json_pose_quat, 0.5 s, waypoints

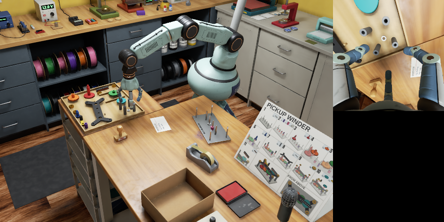R -332 -612 883, 0 0 -100, 99 15 0, 83, tips 0 -56 146, 40 23 146, -41 23 146. Base. Camera 546 -1802 1824, -40 72 -56, 87 49 1
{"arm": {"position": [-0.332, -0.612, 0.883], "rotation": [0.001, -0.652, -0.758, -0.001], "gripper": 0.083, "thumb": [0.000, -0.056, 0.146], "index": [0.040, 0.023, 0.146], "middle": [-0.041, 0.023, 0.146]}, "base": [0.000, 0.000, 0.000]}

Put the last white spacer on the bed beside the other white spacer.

{"arm": {"position": [-0.357, -0.599, 0.880], "rotation": [0.001, -0.510, -0.860, -0.001], "gripper": 0.041, "thumb": [0.000, -0.035, 0.136], "index": [0.020, 0.012, 0.132], "middle": [-0.020, 0.012, 0.132]}}
